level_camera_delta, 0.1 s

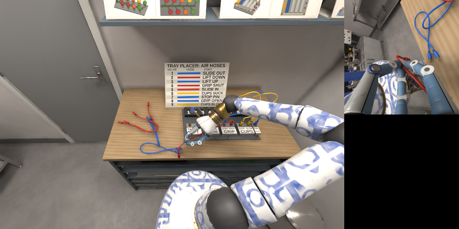R 70 565 316, -71 62 -35, 55 79 28, 5, tips 0 -10 147, 8 10 148, -7 4 147. Base. Head 0 50. Camera 735, 0 77 64, 100 0 0

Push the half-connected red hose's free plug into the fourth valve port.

R497509503497500505496t500500501i499494499m500500500 B500500500
